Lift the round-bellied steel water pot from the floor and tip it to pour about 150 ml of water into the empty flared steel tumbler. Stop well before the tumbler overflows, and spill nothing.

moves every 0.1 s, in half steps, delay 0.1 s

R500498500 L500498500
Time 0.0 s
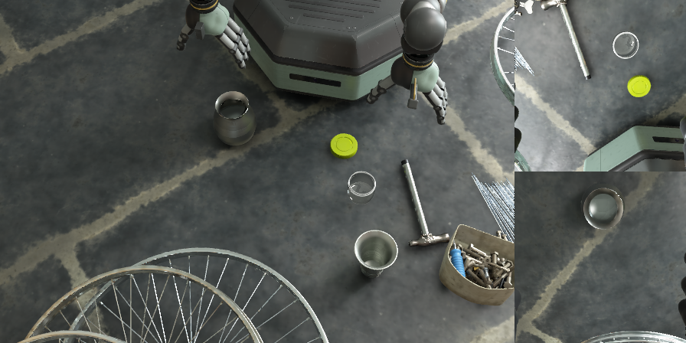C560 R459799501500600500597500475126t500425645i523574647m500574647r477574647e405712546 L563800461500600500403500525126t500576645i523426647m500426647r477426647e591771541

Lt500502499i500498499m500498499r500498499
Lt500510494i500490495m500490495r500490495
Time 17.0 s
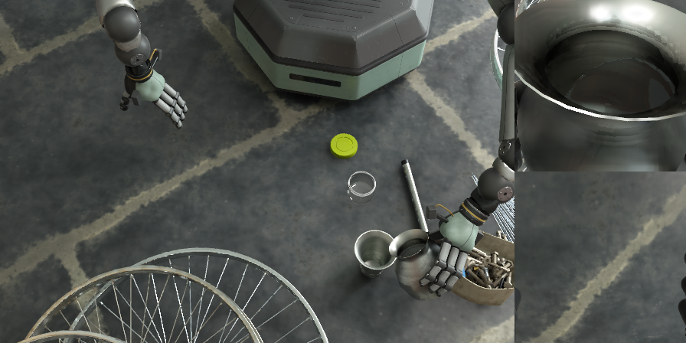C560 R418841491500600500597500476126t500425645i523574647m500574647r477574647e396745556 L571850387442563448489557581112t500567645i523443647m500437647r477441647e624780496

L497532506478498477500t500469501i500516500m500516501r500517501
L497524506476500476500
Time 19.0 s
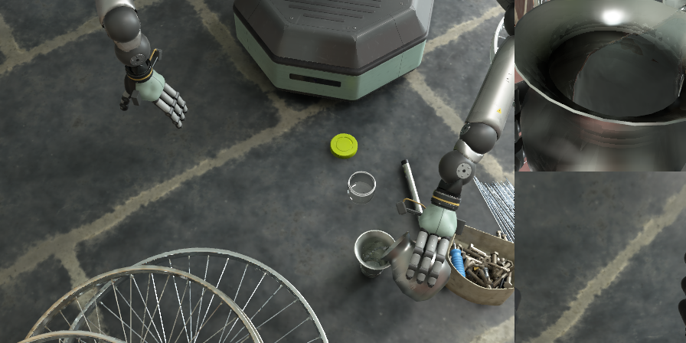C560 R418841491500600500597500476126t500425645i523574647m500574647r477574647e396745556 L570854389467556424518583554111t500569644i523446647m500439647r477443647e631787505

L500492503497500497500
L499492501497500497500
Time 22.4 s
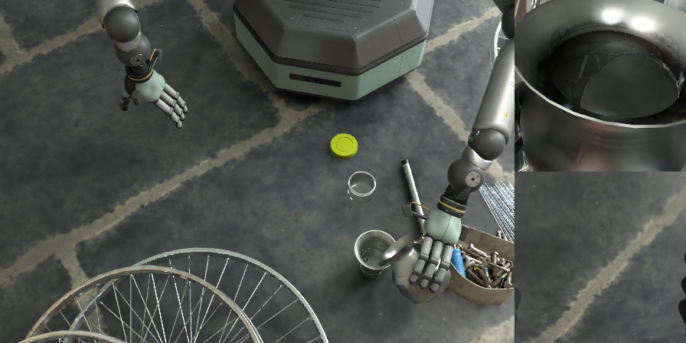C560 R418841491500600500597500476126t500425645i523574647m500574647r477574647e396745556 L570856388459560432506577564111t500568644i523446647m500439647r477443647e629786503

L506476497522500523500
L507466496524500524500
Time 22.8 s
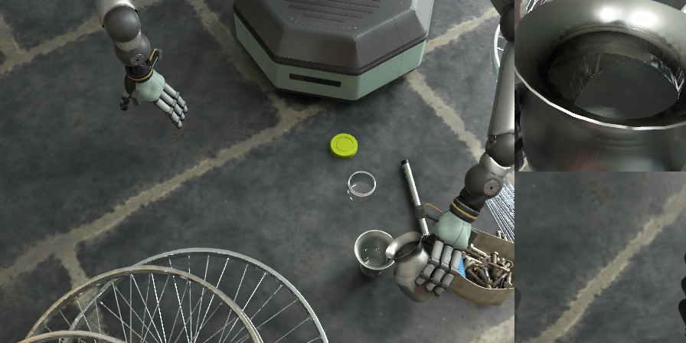C560 R418841491500600500597500476126t500425645i523574647m500574647r477574647e396745556 L571851387446563444492562578111t500568644i523446647m500439647r477443647e626782498

L501468501521500521500
L499478501518500518500
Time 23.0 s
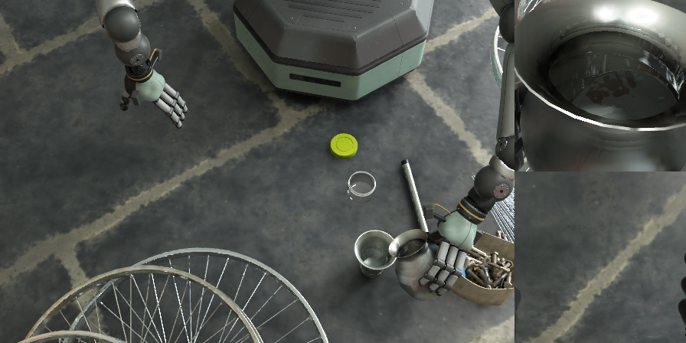C560 R418841491500600500597500476126t500425645i523574647m500574647r477574647e396745556 L571849387443563448488556582111t500568644i523446647m500439647r477443647e625780497

L499484501515500516500
L499494504511502511500
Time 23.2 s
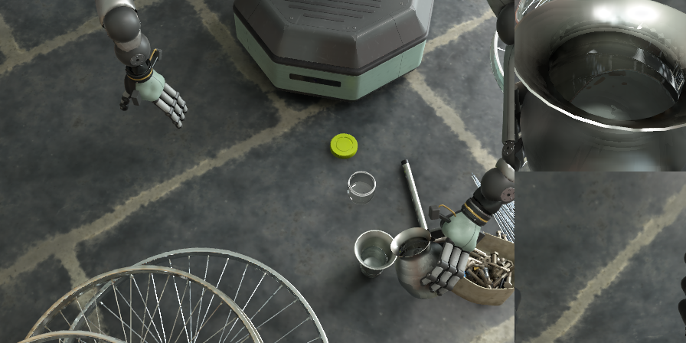C560 R418841491500600500597500476126t500425645i523574647m500574647r477574647e396745556 L571847388438562452484550585111t500568644i523446647m500439647r477443647e623778494

L500496503507500507500
hold
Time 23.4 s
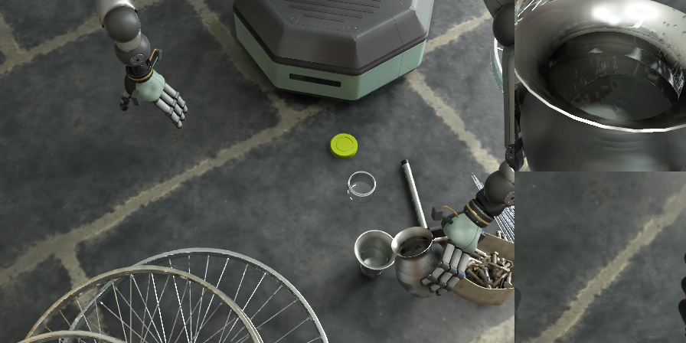C560 R418841491500600500597500476126t500425645i523574647m500574647r477574647e396745556 L571847388435562455482545587111t500568644i523446647m500439647r477443647e620777492

hold
hold
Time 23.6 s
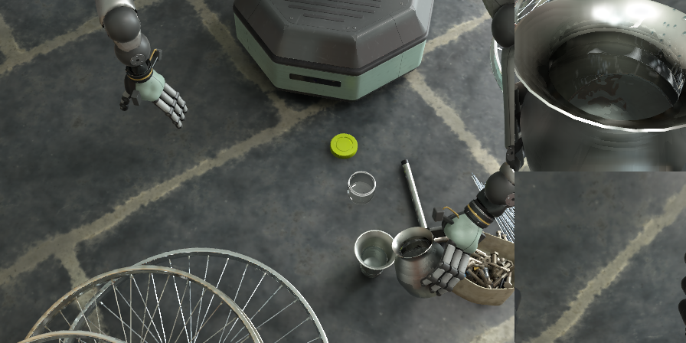C560 R418841491500600500597500476126t500425645i523574647m500574647r477574647e396745556 L571847388435562455482545587111t500568644i523446647m500439647r477443647e620777492

hold
L493494510501502501500
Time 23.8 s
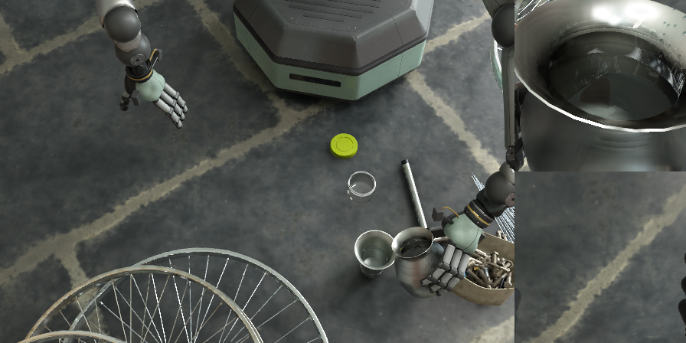C560 R418841491500600500597500476126t500425645i523574647m500574647r477574647e396745556 L571847388435562455482545587111t500568644i523446647m500439647r477443647e620777492

L487490518506504503500
L479484530507504504500
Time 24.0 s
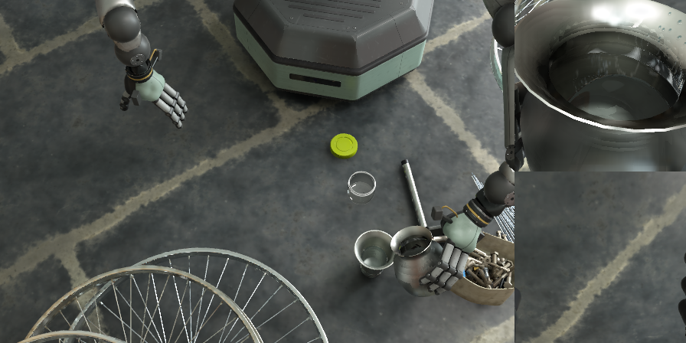C560 R418841491500600500597500476126t500425645i523574647m500574647r477574647e396745556 L570847389434562456483544588111t500568644i523446647m500439647r477443647e620777492

L470478538510504504500
L462476549514506506500
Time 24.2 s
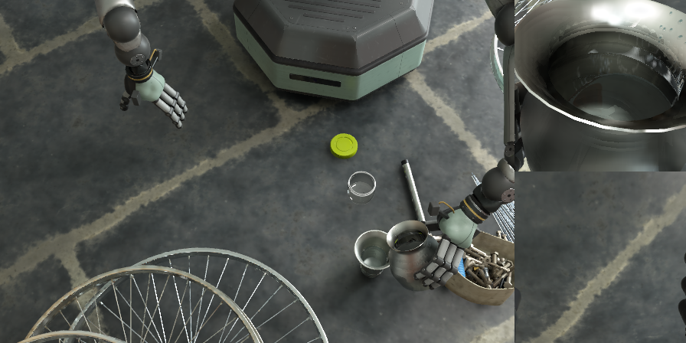C560 R418841491500600500597500476126t500425645i523574647m500574647r477574647e396745556 L567846392433562459484541590111t500568644i523446647m500439647r477443647e622777493

L453472558516508507500
L447472566517508509500
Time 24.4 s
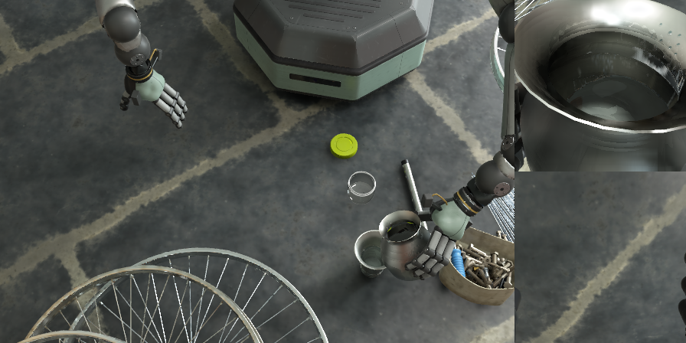C560 R418841491500600500597500476126t500425645i523574647m500574647r477574647e396745556 L562843398431563464485536592111t500568644i523446647m500439647r477443647e624778495

L443470570518510510500e518506513
L439470572517512511500e513506510
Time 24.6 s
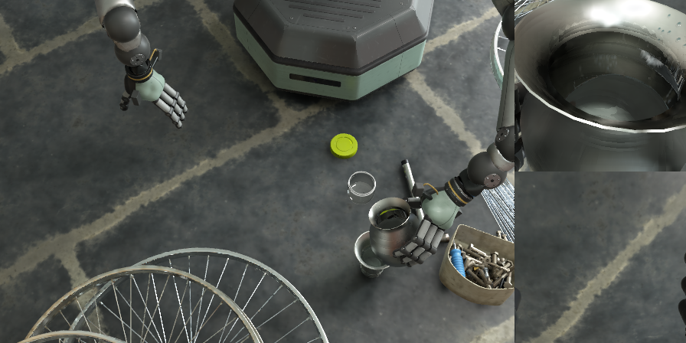C560 R418841491500600500597500476126t500425645i523574647m500574647r477574647e396745556 L556841405428562470486529595111t500568644i523446647m500439647r477443647e627780497

L442474572515512510500e507510510
L439476575514512511500e503514511
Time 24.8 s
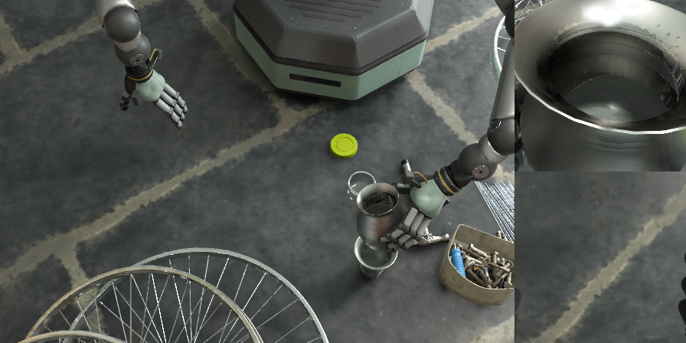C560 R418841491500600500597500476126t500425645i523574647m500574647r477574647e396745556 L548837415424561479490521597111t500568644i523445647m500439647r477443647e629781499

L437478576513512510500
L436476577513512510500
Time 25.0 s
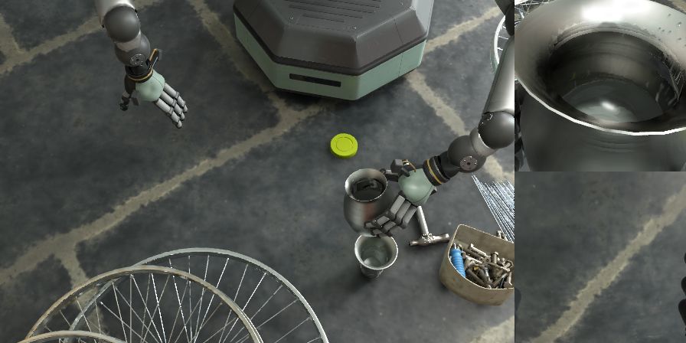C560 R418841491500600500597500476126t500425645i523574647m500574647r477574647e396745556 L543836421421559484493517598111t500568644i523445647m500439647r477443647e630782500

L439478575511512509500
L437482576511514509500
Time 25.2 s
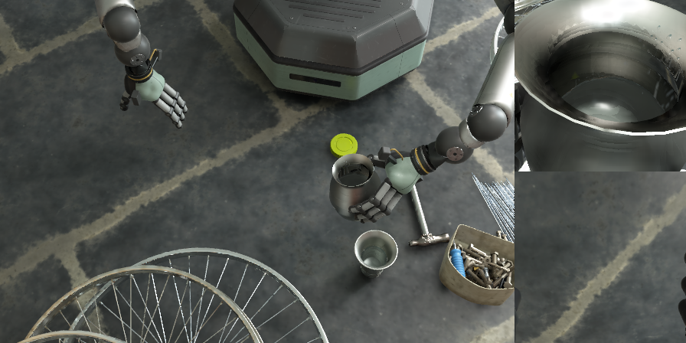C560 R418841491500600500597500476126t500425645i523574647m500574647r477574647e396745556 L536834429419557490496513599111t500568644i523445647m500439647r477443647e630784502

L434484576510514507500
L434486576510512507500t500466502i500516500m500516501r500517501
